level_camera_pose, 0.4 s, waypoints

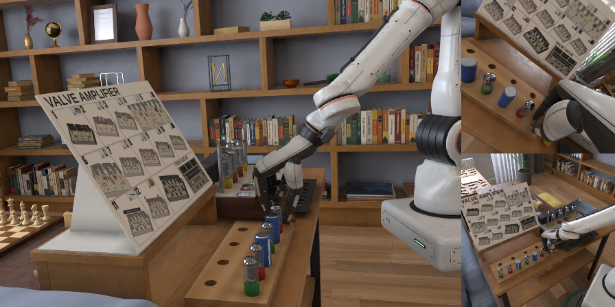R 91 360 1010, 0 100 0, -97 0 24, 0, tips 21 53 177, 23 79 178, 9 62 106, -14 57 94, -31 55 85. Base. Camera 1178, -1 20 98, 100 6 0
R523590502500600500403500524000t500500500i500500500m500500500r500500500l500500500 B500500500

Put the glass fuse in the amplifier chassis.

R523589503500600500403500525000t501509497i501493497m500499495r500500496l501500496
